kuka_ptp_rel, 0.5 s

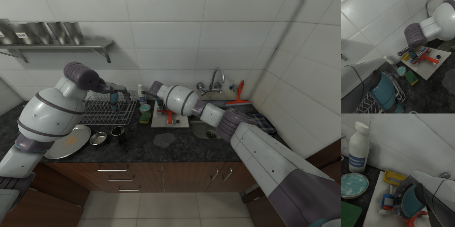R joints 85 10 -73 69 28 -82 75, 888 64 76, 0 0 -100, 95 -32 0, 20, tips 20 38 153, 34 79 155, 9 78 154. L joints 56 45 -20 117 50 -92 21, 688 272 245, 0 0 -100, -97 26 0, 86, tips 21 -5 153, 30 -111 155, 6 -112 154. Torso joints 508. Base. Head 0 42. Camera 180 0 645, 74 0 -67, 0 -100 0

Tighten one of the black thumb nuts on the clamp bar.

R: PTP_REL {A1 1.82, A2 7.24, A3 -2.61, A4 1.97, A5 19.97, A6 23.77, A7 -41.27}
R: GRIP(28.8)
R: SET_thumb({thumb_x 0.0, thumb_y -5.0, thumb_z 0.3})
R: SET_index({index_x 0.2, index_y 4.6, index_z 0.2})
R: SET_middle({middle_x 0.0, middle_y 4.4, middle_z 0.3})
L: PTP_REL {A1 -0.06, A2 0.06, A3 0.09, A4 -0.10, A5 0.09, A6 0.11, A7 -0.10}
L: GRIP(86.4)
